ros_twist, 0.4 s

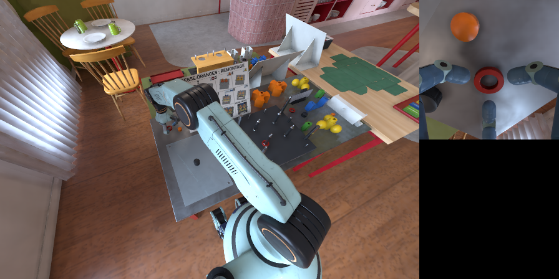R 606 214 812, -1 0 -100, -18 98 0, 47, tips 0 -32 132, 27 16 132, -27 16 132. Base. Camera 38 183 1489, 49 -21 -85, -38 -92 0

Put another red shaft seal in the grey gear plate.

twist: {linear: {x: -0.001, y: -0.002, z: -0.007}, angular: {x: 0.00, y: 0.00, z: 0.00}}
gripper: {position: 0.048}
thumb: {thumb_x: 0.000, thumb_y: 0.000, thumb_z: 0.000}
index: {index_x: 0.000, index_y: 0.000, index_z: 0.000}
middle: {middle_x: 0.000, middle_y: 0.000, middle_z: 0.000}
cmd_vel: {linear: {x: 0.000, y: 0.000}, angular: {z: 0.000}}
